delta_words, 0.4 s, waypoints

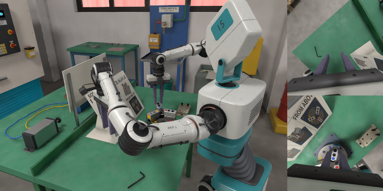R 74 557 1101, 0 100 0, 98 0 21, 24. L -159 498 741, 0 100 0, -63 0 78, 50. Base. Camera 697, -1 42 91, 100 2 0

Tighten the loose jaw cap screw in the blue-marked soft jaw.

R right 1 down 1 ccw 12 close 2 L right 0 B500500500
